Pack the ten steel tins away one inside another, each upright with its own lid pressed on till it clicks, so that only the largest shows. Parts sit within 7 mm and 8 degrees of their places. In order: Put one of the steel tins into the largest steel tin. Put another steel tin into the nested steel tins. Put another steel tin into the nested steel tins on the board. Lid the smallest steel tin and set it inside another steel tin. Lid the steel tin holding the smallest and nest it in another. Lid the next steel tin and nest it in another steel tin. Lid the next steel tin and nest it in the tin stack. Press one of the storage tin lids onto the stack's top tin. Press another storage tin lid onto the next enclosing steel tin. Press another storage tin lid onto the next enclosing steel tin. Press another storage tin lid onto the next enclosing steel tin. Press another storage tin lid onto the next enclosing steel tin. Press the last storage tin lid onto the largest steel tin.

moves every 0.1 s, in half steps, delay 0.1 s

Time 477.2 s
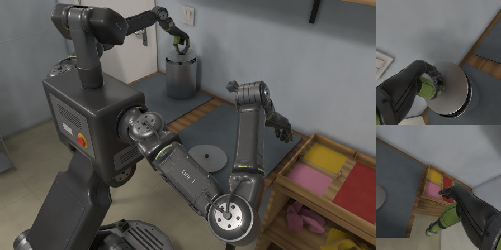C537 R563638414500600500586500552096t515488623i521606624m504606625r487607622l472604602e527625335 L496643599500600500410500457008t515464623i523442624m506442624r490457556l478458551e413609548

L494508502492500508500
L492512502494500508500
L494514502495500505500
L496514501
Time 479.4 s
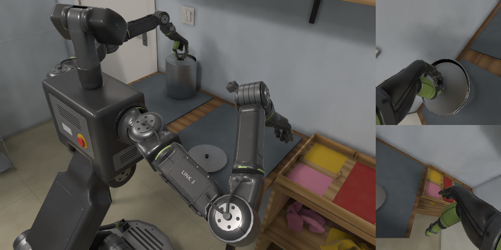C537 R562638414500600500586500552096t515488623i521606624m504606625r487607622l472604602e527625335 L494650599494600494410492457008t515463623i523441625m506440624r490457556l478458551e417612548

L499488498
L500490500
L502498499
L500504500
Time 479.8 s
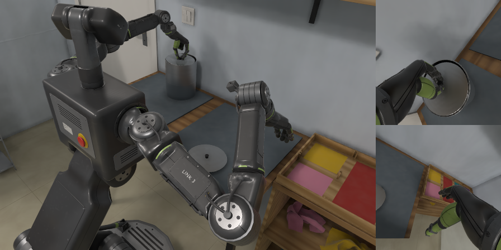C537 R563638414500600500586500552096t515488623i521606624m504606625r487607622l472604602e527625335 L495649599494600494410492457008t515464623i523441625m506441624r490457556l478458551e418611547

L499506502
L498506501
L498508499
L498508499
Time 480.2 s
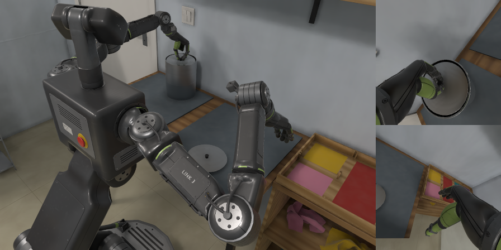C537 R563638414500600500586500552096t515488623i521606624m504606625r487607622l472604602e527625335 L496651600494600494410492457008t515464623i523442625m506442624r490457556l478458551e418612547

L498508501
L500504500
hold
hold
